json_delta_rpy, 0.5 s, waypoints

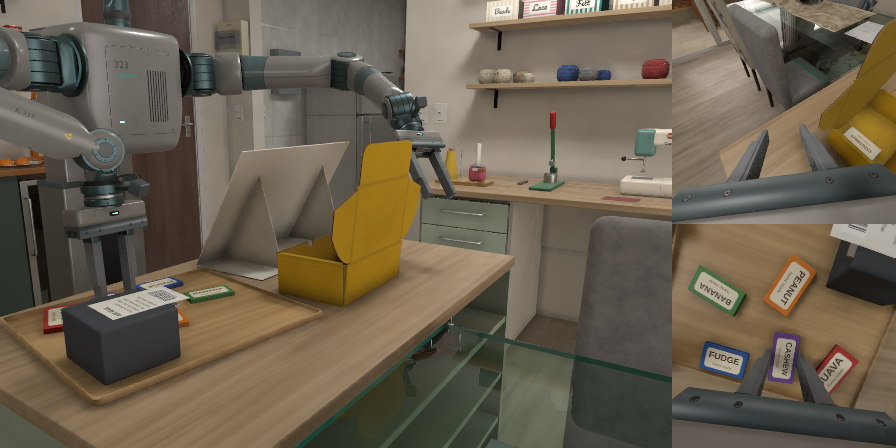R 439 -333 22, 7 -1 -100, -2 -100 1, 45. L 811 238 166, 58 -39 -72, -51 -86 5, 56. Base. Camera 1233 -872 345, -52 83 -21, 85 53 0

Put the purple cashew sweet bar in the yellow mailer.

{"right": {"position": {"x": 15.1, "y": 15.1, "z": 102.4}, "grip": 0.27}, "left": {"position": {"x": 0.0, "y": -0.1, "z": 0.0}, "rotation": {"roll": -0.1, "pitch": 0.0, "yaw": 0.0}}, "base": {"forward": -0.1, "left": 0.0, "turn_left": 0.0}}
